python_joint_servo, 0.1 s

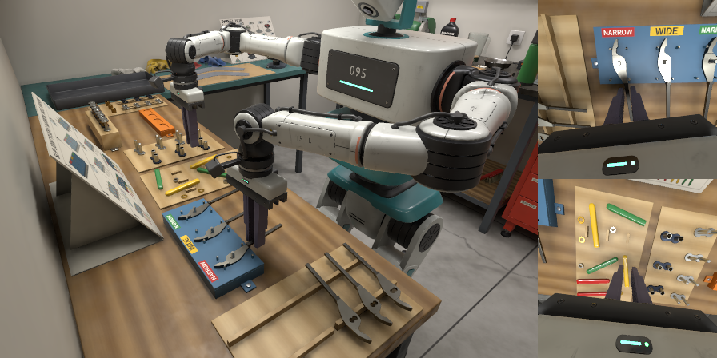R joints 99 71 -95 108 94 -93 37, 422 -362 93, 0 0 -100, 0 -100 0, 18. L joints 91 21 -95 91 90 -85 -103, 474 58 42, 3 1 -100, 12 -99 0, 15. Torso joints 355. Base. Camera 763 508 521, -50 -69 -53, -81 58 1
right.servo_j([1.727, 1.232, -1.653, 1.879, 1.639, -1.617, 0.651])
right.gripper.move(0.018)
left.servo_j([1.592, 0.358, -1.655, 1.586, 1.562, -1.492, -1.793])
left.gripper.move(0.015)
torso.move(0.355)
base.move(0.000, 0.000, 0.000)

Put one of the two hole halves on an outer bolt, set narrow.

right.servo_j([1.727, 1.233, -1.652, 1.880, 1.639, -1.617, 0.652])
left.servo_j([1.608, 0.367, -1.641, 1.596, 1.577, -1.511, -1.783])
